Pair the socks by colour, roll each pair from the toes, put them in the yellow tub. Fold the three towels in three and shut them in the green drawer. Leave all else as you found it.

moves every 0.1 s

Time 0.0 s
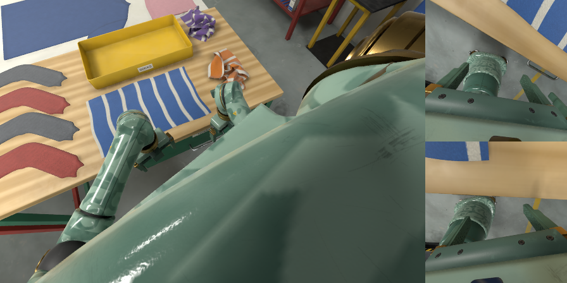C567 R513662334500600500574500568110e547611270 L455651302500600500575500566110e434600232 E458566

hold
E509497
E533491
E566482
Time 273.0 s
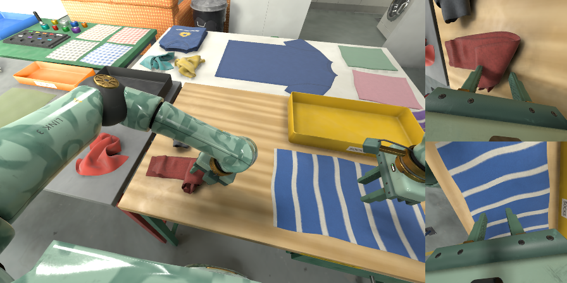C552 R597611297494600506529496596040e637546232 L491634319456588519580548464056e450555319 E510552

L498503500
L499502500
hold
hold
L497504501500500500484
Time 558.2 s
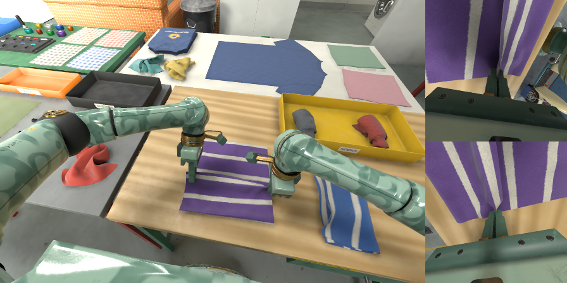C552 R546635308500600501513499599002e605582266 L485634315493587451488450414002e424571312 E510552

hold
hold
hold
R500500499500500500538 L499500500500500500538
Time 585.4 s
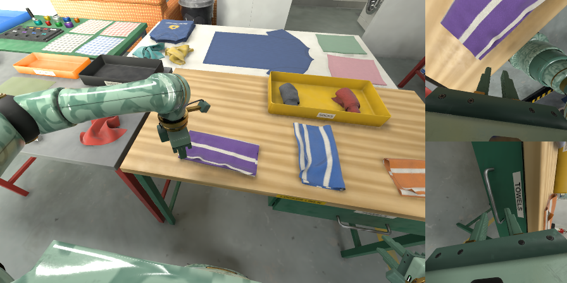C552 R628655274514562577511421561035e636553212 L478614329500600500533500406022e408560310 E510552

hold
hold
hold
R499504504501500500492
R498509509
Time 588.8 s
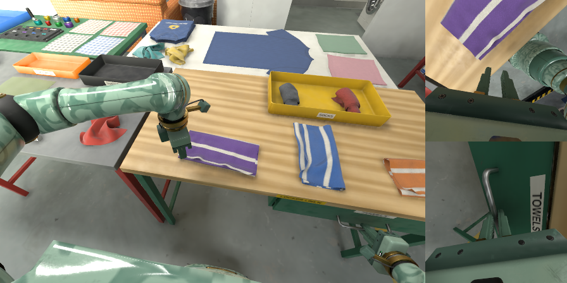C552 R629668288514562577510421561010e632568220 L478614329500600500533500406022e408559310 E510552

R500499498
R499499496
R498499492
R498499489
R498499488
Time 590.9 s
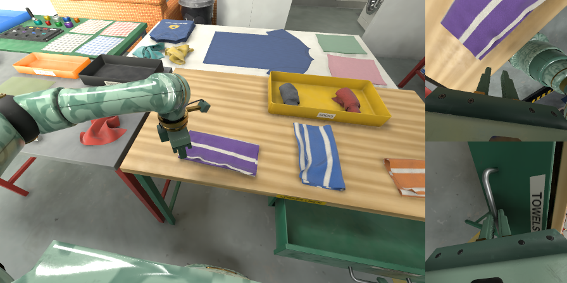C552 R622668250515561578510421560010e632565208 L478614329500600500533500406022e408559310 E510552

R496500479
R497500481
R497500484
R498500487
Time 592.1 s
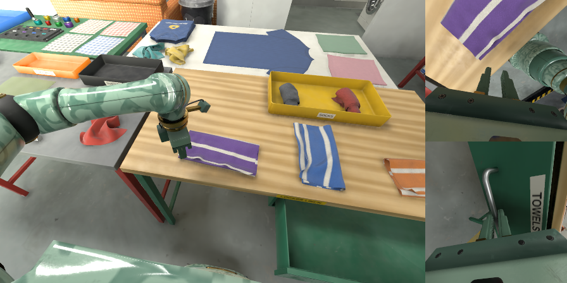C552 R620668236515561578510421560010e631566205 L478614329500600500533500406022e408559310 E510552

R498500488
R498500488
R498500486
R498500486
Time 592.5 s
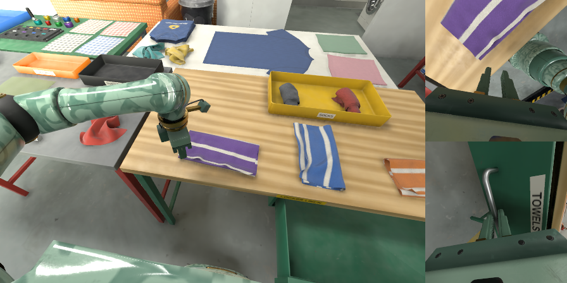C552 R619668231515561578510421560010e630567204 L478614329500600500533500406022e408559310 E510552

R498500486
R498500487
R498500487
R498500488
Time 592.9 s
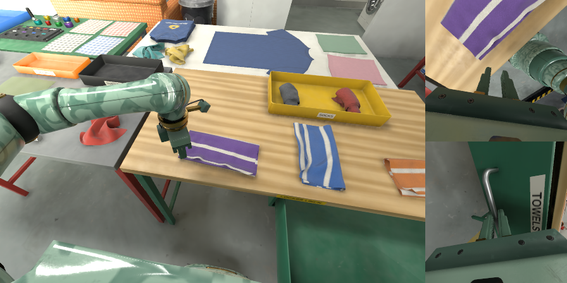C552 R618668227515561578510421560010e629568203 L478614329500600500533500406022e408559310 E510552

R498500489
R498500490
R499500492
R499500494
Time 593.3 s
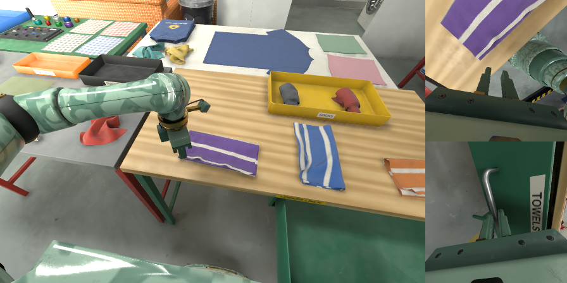C552 R617668222515561578510421560010e629569201 L478614329500600500533500406022e408559310 E510552

hold
hold
hold
R500500499500500501518
hold
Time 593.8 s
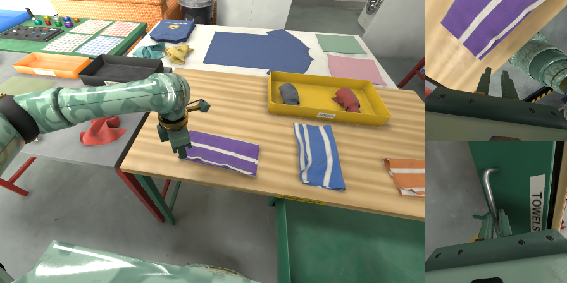C552 R617668222515561578511421560027e628569201 L478614329500600500533500406022e408559310 E510552

hold
hold
hold
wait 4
Re501502508
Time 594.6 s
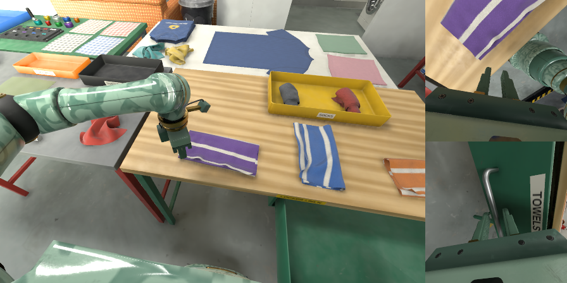C552 R617668222514561578511421560028e628569201 L478614329500600500533500406022e408559311 E510552

Re501504513
Re501504513
Re500505513
R499500501e500505513
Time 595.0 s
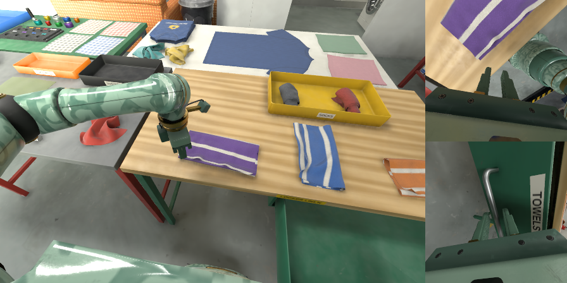C552 R617669222514561578511421560028e629571207 L478614329500600500533500406022e408560311 E510552

Re500505513
R499497494 L500500500500500500522
R497493483 L499500502500499500500
R496488477 L499500503
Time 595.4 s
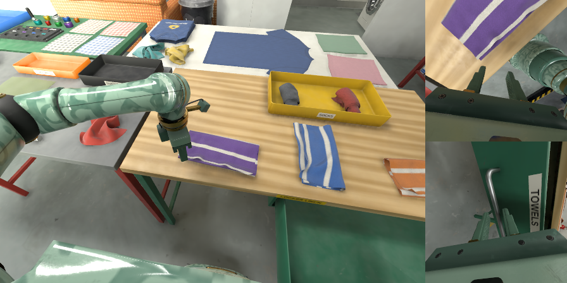C552 R616666217514561578511421560028e629572208 L478614329500600500534500406044e408559310 E510552

R496482478 L499500503500498500500
R497475486499500500500 L500500503500497500500
R498468495497500500500e512465493 L500500504500497500500
R499460504495499501500 L499500505500497500500
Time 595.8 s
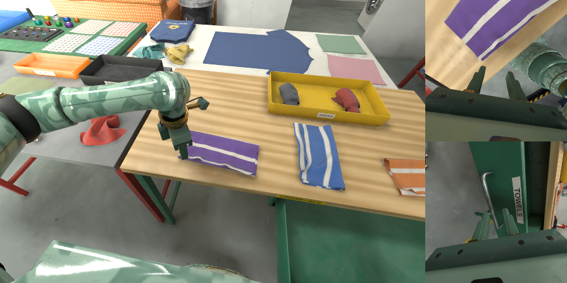C552 R615656212515563576511423562028e632563205 L478614331500600500537500407044e408559311 E510552

R499455509493499502500 L499499504500497500500
R499460514492500502500 L500500504500496500500
R500472517494500501500 L500500505500496500500
R503484522496499501500 L499500505500496500500
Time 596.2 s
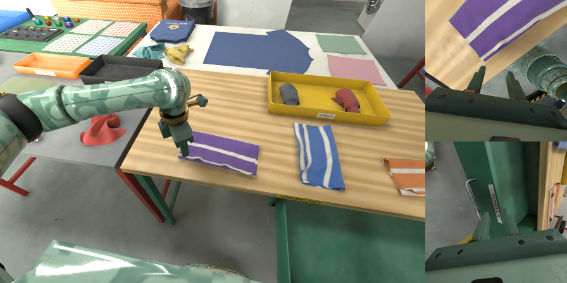C552 R615639219513572568513431571028e636539204 L478614333500600500543500410044e409559311 E510552

R507492528497499501500 L500500504500496500500
R510495535 L500500505500496500500
R513496542499500501500 L499501506500495500500
R514497545 L499501505500495500500
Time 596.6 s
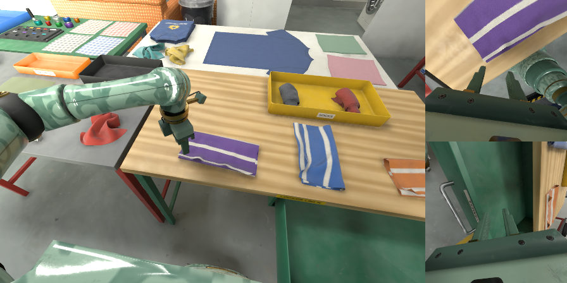C552 R619638233512574566513433573028e635529203 L478615335500600500548500412044e409559311 E510552

R514498547498500500500 L499501505500495500500
R512498546497500500500 L500501506501495500500
R510498545497500501500 L500501506501495500500
R508500542495500501500 L499502506500494499500
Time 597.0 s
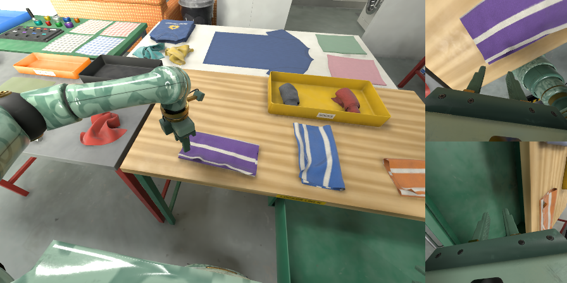C552 R625637256511577562514437576028e635526204 L477615338500600500556500417044e410559312 E510552

R504502539491500501500 L498502506500494499500
R500503536488500501500 L498501506500494500500
R496503529487500502500e504504518 L499501506500495500500
R495502523487500502500e503505520 L500502506500495500500
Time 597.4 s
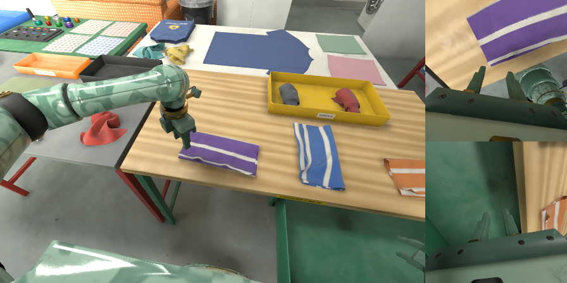C552 R625639271509588548515452586028e637529210 L477616341500600500563500422044e410559312 E510552

R491499520487500502500 L500502505500495500500
R483492517485501503500 L500502505500495500500
R475484512484501503500 L500502505501494500500
R466476509484500503500 L500503505501494500500
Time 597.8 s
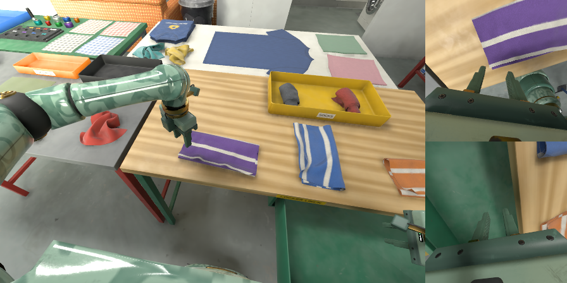C552 R616634278506596527517473595028e637531215 L477617343500600500569500428044e411559312 E510552

R462472508485500504500 L500503505500495500500
R466477506487500504500 L501503504500496500500
R470482506488500503500 L501503503500497500500
R469487512491504502500 L501503504500496500500
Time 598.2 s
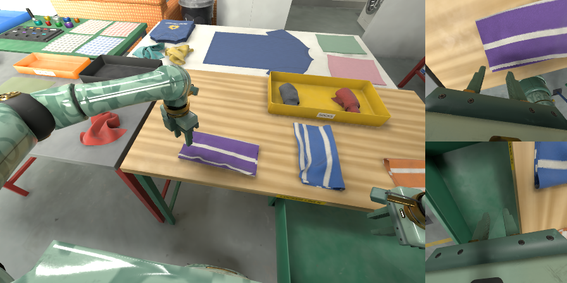C552 R602624281501600507519493598028e635555213 L477619346500600500574500432044e412560313 E510552

R468492519495510501500 L501503506500496500500
R468494524498515500500 L501504506500496500500
R468495527499517500500 L501504505500495500500
R470496529499516501500 L501504505500495500500
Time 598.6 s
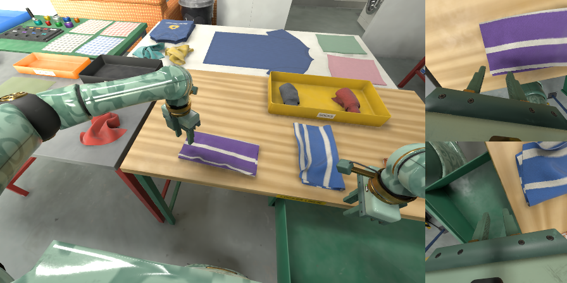C552 R590622290501600504537496593028e629574227 L478620348500600500578500437044e414561313 E510552

R470496532499516501500 L502504506500496500500
R471496532499517500500 L502504506501496500500
R471496533500517500500 L502504506501496500500
R472496531500516501500 L502504505500496500500
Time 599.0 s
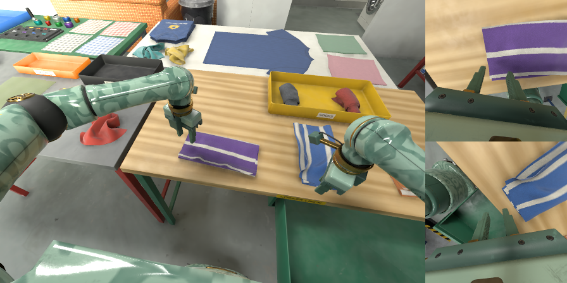C552 R576621306501600502562498579028e620579248 L479623351500600500582500443044e417562313 E510552

R473497529499516501500 L502503504500496500500
R474498528500516501500 L502504504500497500500
R475499526500516501500 L501504504500497500500
R475499522500516501500 L502504502501497499500
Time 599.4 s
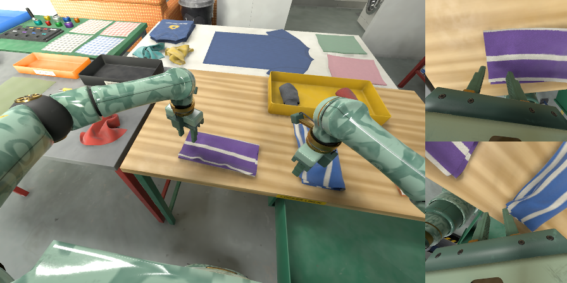C552 R564620318500600500579500561028e611579263 L480625353500600500585500447044e419562314 E510552

R476500519500516500500 L502505501501497499500
R476502517500516500500e478504519 L501505501500498500500
R475505516501516501500 L501506502500498500500
R475508516501517500500 L502506501500498500500
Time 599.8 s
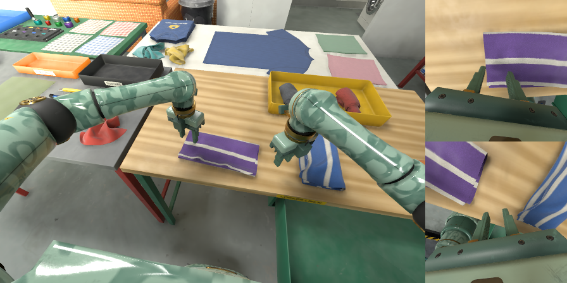C552 R553622326500600499592500539028e601580272 L481627353500600500587500451044e420564314 E510552

R475509516501517500500 L502506501500498500500
R475511515501517500500 L501507501500498500500
R476512515501517500500 L501507501500498500500
R478512513501515500500 L502506501500498500500
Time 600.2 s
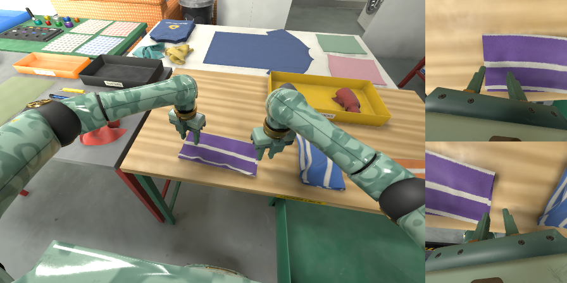C552 R543627333501600499599499514028e590581279 L481631354500600500588500453044e422565314 E510552

R480512512501514501500 L502506501500498500500
R482511510501513501500 L502505500
R484510508500512500500 L501505500501499500500
R487509506500509500500 L500504500
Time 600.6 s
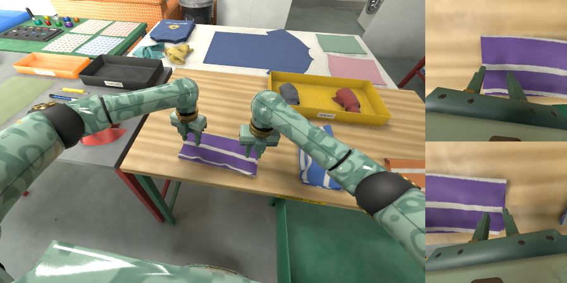C552 R535632338501600499600499494028e581582282 L482633354500600500589500455044e423567313 E510552

R490507505501507500500 L500503500500499500500
R495505502501504500500
L501500499
hold
R500499500
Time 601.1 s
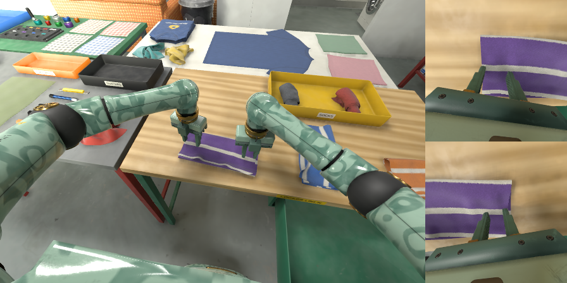C552 R533634339501600500599499490028e578582283 L482634354500600500590500456044e423567313 E510552

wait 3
L501499499
hold
hold
R500500499500500500516
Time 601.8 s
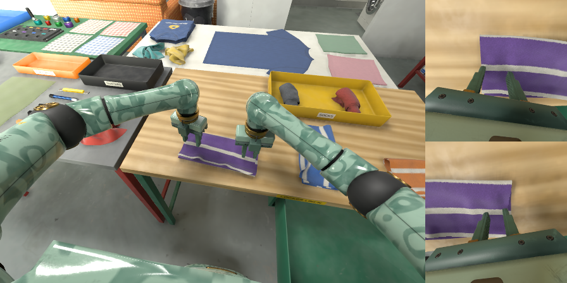C552 R533634339501600500599499490028e578582283 L482634354500600500590500456044e423567313 E510552

R500501500 L499501499
R500502500 L498503499
R499503500 L498505499
R499503500 L499505499
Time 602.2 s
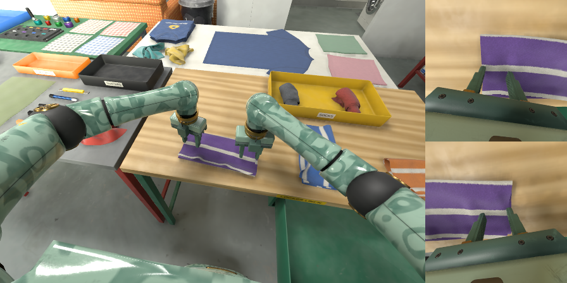C552 R533635339501600500599499490044e577583283 L482635354500600500590500456044e423568313 E510552

R500504500 L500505499
R500504500 L500504499
R499505500 L500504499
R500505499 L500504499
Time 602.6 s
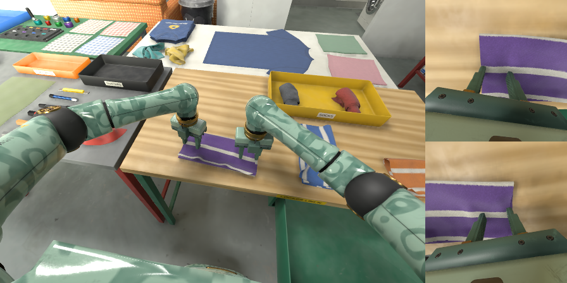C552 R533636339500600500599500490044e576583282 L482637354500600500590500456044e423569313 E510552

R500504499 L500503499
R500503499 L500503500
R500503500
hold
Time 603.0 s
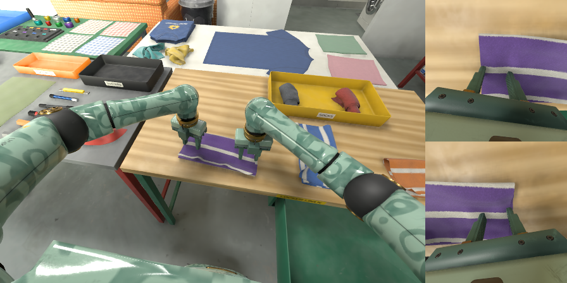C552 R533638340501600500599499490044e576584283 L482638354500600500590500456044e424569313 E510552

hold
R498502500500500501490 L502502499500500500490
R496502500500500501490 L503502498500500500490
R497502500500500500495 L503503498500500500496
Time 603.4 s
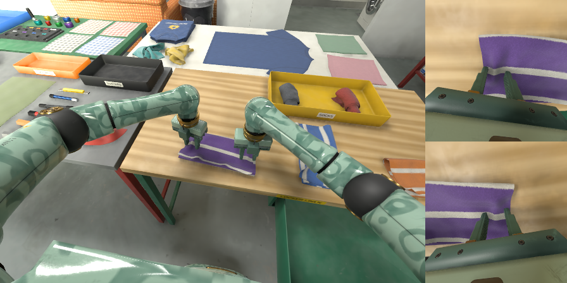C552 R532638340500600500599500490034e576584282 L482638354500600501590501456035e424569313 E510552

hold
L501502499499500499500
hold
hold
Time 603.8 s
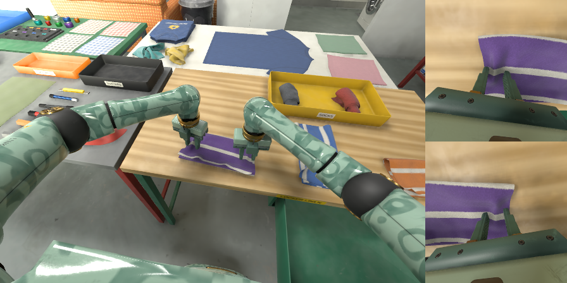C552 R532638340501600500599499490031e575584283 L483638354500600500590500456031e424569313 E510552

hold
R497502500500500501490 L502503499500500500490
R496502500500500501490 L503503498500500500490
R497502500500500500495 L503503498499500500493
hold
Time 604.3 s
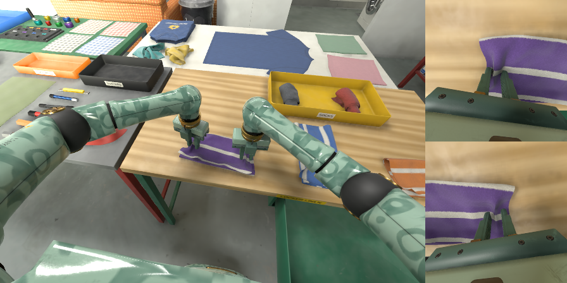C552 R531638340500600500599500490020e575584283 L484638353500600500590500456017e425569313 E510552

hold
hold
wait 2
R498502500499500501491 L502503499500500499492
R496502500499500500491 L504503498500500499492
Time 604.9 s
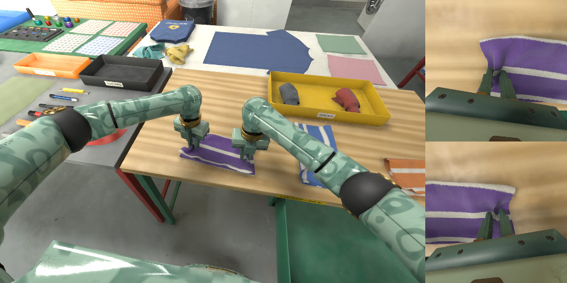C552 R530638340500600500599500490010e574583283 L484638353500600500590500456010e425569313 E510552

R498502500500500500495 L502503498500500500495
R499502500500500500495 L501503499500500500495
hold
hold
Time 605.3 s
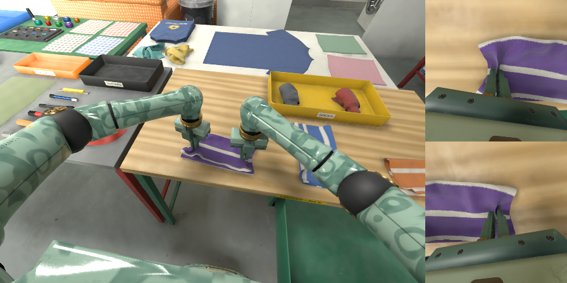C552 R529638340500600500599500490006e573583283 L485638353500600501590500456004e426569313 E510552

hold
L500503499499500500490
hold
hold
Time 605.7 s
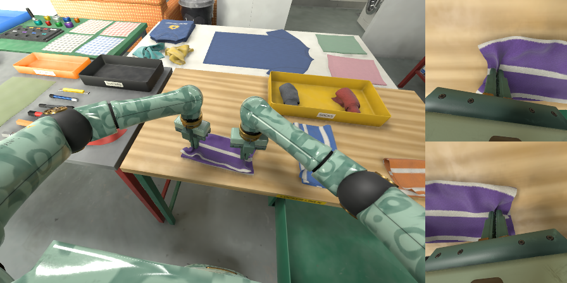C552 R529638340500600500599500490003e573583283 L485638353500600500590500456004e426569313 E510552

R501499499 L499500499
R501496499 L499496499
R501491499 L499491499
R501488499 L499488499
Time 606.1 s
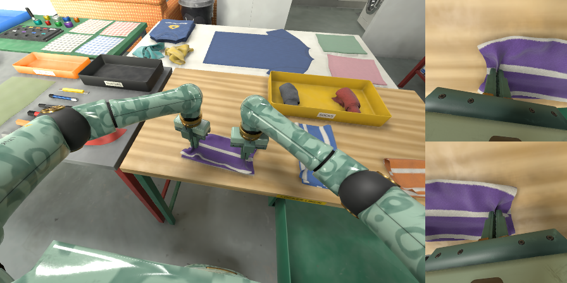C552 R529636339500600500599500490003e574583283 L485636352501600499590499456004e425568313 E510552

R500487498 L499487499
R500487498500500500500e502498500 L499487499
R501487499e501498500 L499487499
R501489498 L500488498
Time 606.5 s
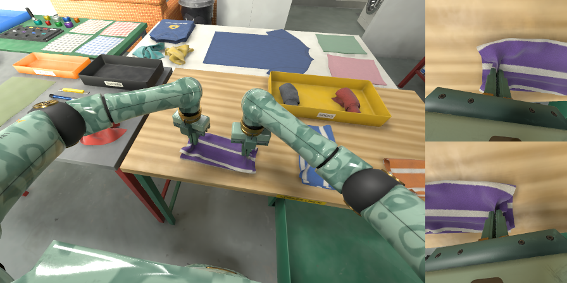C552 R529630339500600500599500490003e575582284 L485630352501600500590499456004e423566314 E510552

R500491498 L500491499
R500494499 L499494500
R500496500 L499496500
hold
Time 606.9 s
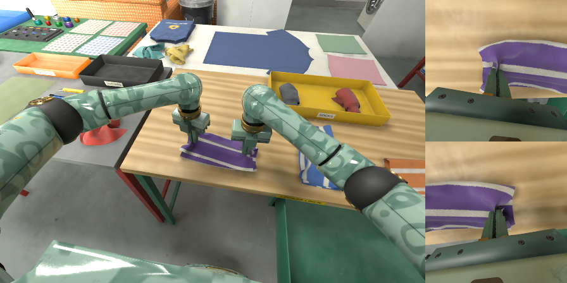C552 R529628339500600500599500489003e576581284 L485628352500600500590499456004e423564314 E510552

hold
R501500499
hold
R500497498 L499497497
R500494496 L499494496
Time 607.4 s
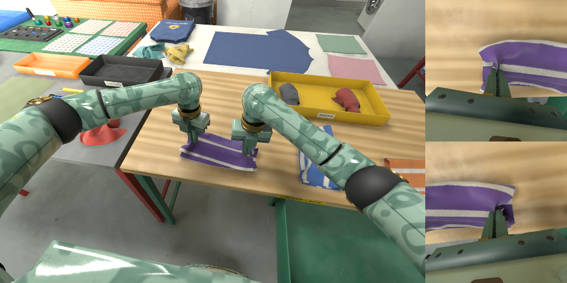C552 R529627339500600500599500489003e576580284 L485627351500600500590499456004e423564314 E510552

R500491494 L499491495
R499490493 L499489493
R499488492 L498488493
R499488492 L498488493
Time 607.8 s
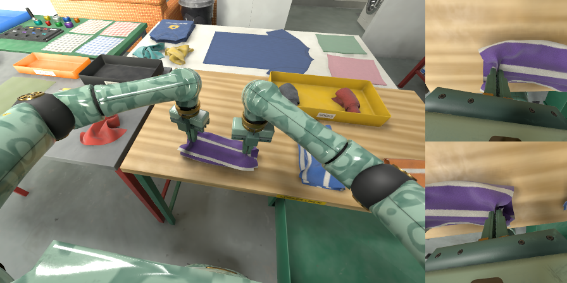C552 R529623336500600500599500489003e578579285 L484623349501600500590499456004e420562315 E510552

R499488493 L498488492
R499487493 L498488492
R499488493 L499488493
R500491493 L499489494
